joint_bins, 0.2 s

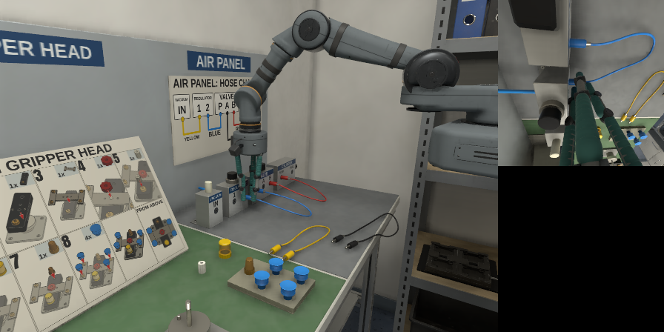R joints -27 5 62 81 -11 44 42, 609 236 55, 0 0 -100, -52 -85 0, 27. Torso joints 880. Base. Camera -39 896 394, 68 -69 -26, -71 -70 0

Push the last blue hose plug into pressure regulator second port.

127 129 121 136 128 127 128 62 128 128 128 128
